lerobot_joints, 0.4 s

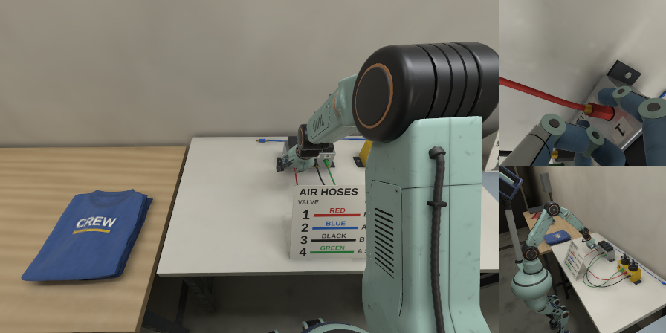R joints 10 28 108 1 14 2, 547 -100 60, 37 -8 -93, 91 -19 38, 37, tips 0 27 99, 23 14 146, -23 13 147. Torso joints 281. Base. Camera 50 193 670, 66 -15 -74, -22 -98 0
{"j1.pos": 9.6, "j2.pos": 28.3, "j3.pos": 107.8, "j4.pos": 0.6, "j5.pos": 14.3, "j6.pos": 2.3, "grip.pos": 26, "thumb_x.pos": 0.0, "thumb_y.pos": 27.2, "thumb_z.pos": 98.7, "index_x.pos": 23.0, "index_y.pos": 13.6, "index_z.pos": 146.4, "middle_x.pos": -22.7, "middle_y.pos": 13.0, "middle_z.pos": 146.8, "t1.pos": 280.9, "forward.pos": 0.0, "left.pos": 0.0, "turn_left.pos": 0.0}

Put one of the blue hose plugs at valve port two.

{"j1.pos": 9.7, "j2.pos": 22.7, "j3.pos": 107.9, "j4.pos": 0.6, "j5.pos": 19.8, "j6.pos": 2.3, "grip.pos": 27, "thumb_x.pos": 0.0, "thumb_y.pos": 28.6, "thumb_z.pos": 101.4, "index_x.pos": 22.5, "index_y.pos": 12.8, "index_z.pos": 145.7, "middle_x.pos": -22.5, "middle_y.pos": 13.0, "middle_z.pos": 146.8, "t1.pos": 281.0, "forward.pos": 0.1, "left.pos": 0.0, "turn_left.pos": 0.0}
